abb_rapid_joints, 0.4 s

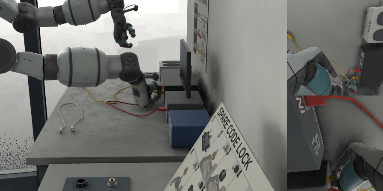R joints 52 -1 -21 42 54 -59 137, 908 74 43, 60 78 -16, -28 2 -96, 0, tips 18 45 152, 24 72 156, 9 56 78. L joints 48 35 -16 65 81 -93 127, 800 338 216, 41 -90 -18, 31 -5 95, 13, tips 21 -35 153, 23 -81 155, 8 -55 93. Torso joints 567. Base. Camera 808 -1551 556, 2 95 -31, 100 -3 -1
T_ROB_R: MoveAbsJ [52.1,-0.7,-21.4,42.5,53.5,-58.8,137.1], vmax, fine, tool0;
T_ROB_R: g_MoveTo 0.0;
T_ROB_R: Set_thumb [18.2,45.0,152.1];
T_ROB_R: Set_index [23.9,72.4,155.6];
T_ROB_R: Set_middle [8.9,56.0,78.2];
T_ROB_L: MoveAbsJ [48.4,35.4,-15.5,65.5,81.5,-92.8,126.6], vmax, fine, tool0;
T_ROB_L: g_MoveTo 12.7;
T_ROB_L: Set_thumb [21.4,-34.9,153.4];
T_ROB_L: Set_index [23.0,-81.1,154.7];
T_ROB_L: Set_middle [8.1,-54.8,93.1];
Set_torso [566.5];
Set_base [0.0,0.0,0.0];

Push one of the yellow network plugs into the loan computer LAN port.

T_ROB_R: MoveAbsJ [51.7,-0.7,-21.5,43.6,53.2,-58.9,137.7], vmax, fine, tool0;
T_ROB_R: g_MoveTo 1.4;
T_ROB_R: Set_thumb [18.0,42.1,152.2];
T_ROB_R: Set_index [23.8,74.2,155.5];
T_ROB_L: MoveAbsJ [48.3,35.4,-15.5,65.5,81.5,-92.8,126.6], vmax, fine, tool0;
T_ROB_L: g_MoveTo 12.6;
T_ROB_L: Set_thumb [21.2,-34.2,153.6];
T_ROB_L: Set_index [23.3,-81.6,154.8];
T_ROB_L: Set_middle [8.0,-54.8,92.9];
Set_base [-0.2,-0.1,0.0];
